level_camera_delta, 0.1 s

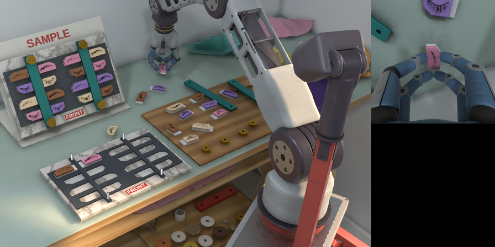R -25 998 1708, 0 97 23, -100 0 0, 19, tips 18 -16 146, 18 19 146, -18 9 143, -18 -8 143. Base. Camera 1051, 3 59 81, 100 -5 0

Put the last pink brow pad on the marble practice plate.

R486476450499516500485t500508498i500488496m500500500r500500500 B500500500
